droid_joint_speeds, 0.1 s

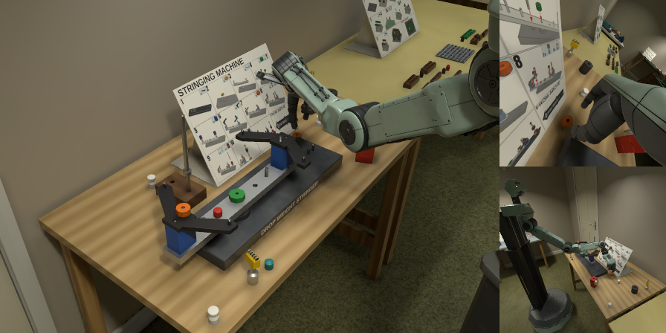R joints -8 45 52 -34 -80 66, 813 -3 80, 0 0 -100, 55 -84 0, 28, tips 19 23 148, 20 88 150, 8 53 89, -13 49 80. Torso joints 616. Base. Camera -418 601 895, 76 -27 -59, -33 -94 1

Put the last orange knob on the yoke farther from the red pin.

[0.00, 0.00, 0.07, 0.01, -0.06, -0.04, 0.76, 0.000, 0.000, 0.000, 0.000, 0.000, 0.000, 0.000, 0.000, 0.000, 0.000, 0.000, 0.000, -0.079, 0.000, 0.000, 0.00]
